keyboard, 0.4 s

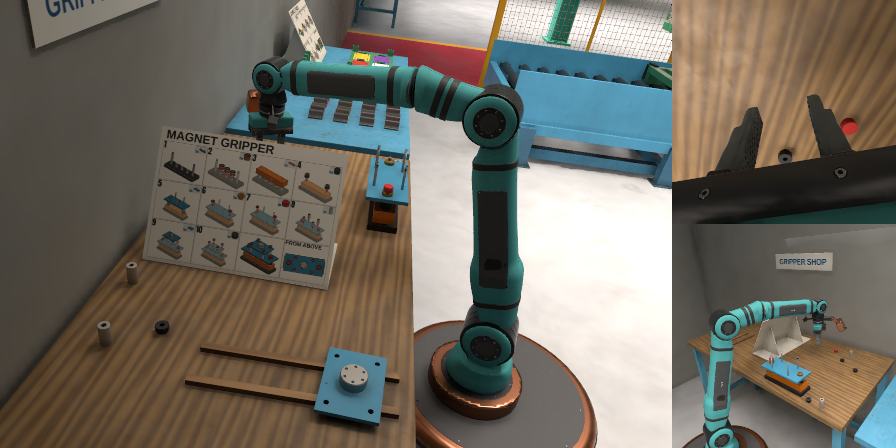R -114 628 1360, 0 100 0, -93 0 -36, 44. Base. Camera 745, 6 52 85, 99 -11 0

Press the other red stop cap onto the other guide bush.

> a77 f24 w42 e5
